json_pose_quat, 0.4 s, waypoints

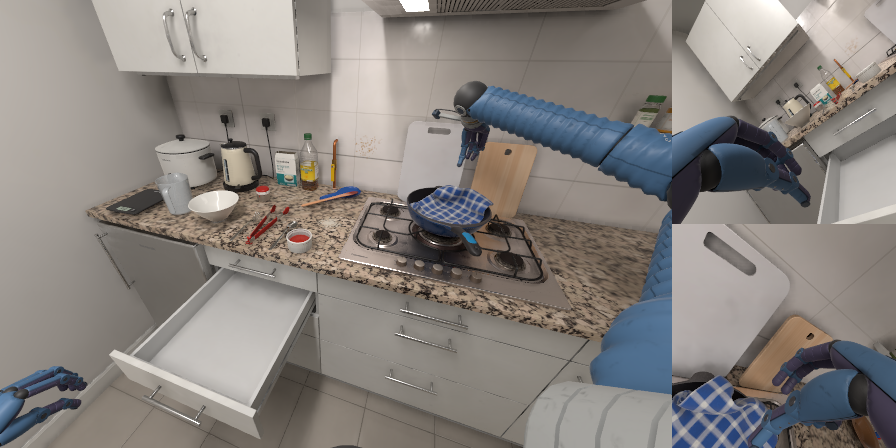R 652 -829 1181, 5 -11 -99, 23 -97 12, 56, tips 15 6 144, 24 77 142, 6 77 142, -9 32 71. L 521 307 906, 55 -39 -74, -68 30 -67, 15, tips 15 -26 145, 23 -56 143, 6 -56 142, -10 -57 137. Camera 83 -42 1461, 75 -38 -54, -45 -89 1
{"right": {"position": [0.652, -0.829, 1.181], "rotation": [0.059, 0.991, 0.116, 0.020], "gripper": 0.056, "thumb": [0.015, 0.006, 0.144], "index": [0.024, 0.077, 0.142], "middle": [0.006, 0.077, 0.142], "ring": [-0.009, 0.032, 0.071]}, "left": {"position": [0.521, 0.307, 0.906], "rotation": [0.141, -0.489, 0.793, -0.336], "gripper": 0.015, "thumb": [0.015, -0.026, 0.145], "index": [0.023, -0.056, 0.143], "middle": [0.006, -0.056, 0.142], "ring": [-0.010, -0.057, 0.137]}}

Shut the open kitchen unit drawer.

{"right": {"position": [0.636, -0.750, 1.217], "rotation": [0.059, 0.989, 0.131, 0.037], "gripper": 0.057, "middle": [0.006, 0.078, 0.142], "ring": [-0.009, 0.032, 0.070]}, "left": {"position": [0.528, 0.275, 0.853], "rotation": [0.176, -0.386, 0.802, -0.420], "thumb": [0.015, -0.027, 0.145], "index": [0.023, -0.057, 0.142], "middle": [0.006, -0.057, 0.143]}}
